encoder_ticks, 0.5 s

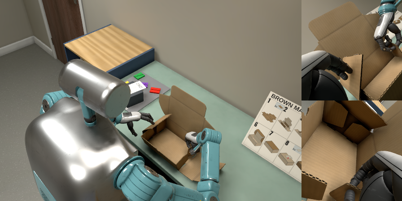R joints 43 25 -40 92 62 -74 -33, 489 -93 44, 1 0 -100, 32 95 0, 0, tips 18 36 106, 20 50 107, 6 46 61. L joints -14 18 -9 140 24 -51 1, 384 128 97, 38 -33 -87, -82 31 -48, 86, tips 15 2 124, 21 -101 125, 4 -97 125. Torso joints 346. Base. Camera -238 -596 1146, 50 54 -67, 73 -68 0
2536,2335,1590,3095,2756,1207,1669,0,18,36,106,20,50,107,6,46,61,1892,2250,1940,3642,2315,1468,2058,86,15,2,124,21,-101,125,4,-97,125,346,0,0,2048

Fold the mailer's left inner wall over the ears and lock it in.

2533,2334,1590,3085,2759,1211,1662,0,21,54,97,24,34,91,6,45,63,1872,2169,1876,3644,2147,1470,2070,87,15,3,124,22,-100,123,4,-97,125,347,0,0,2048
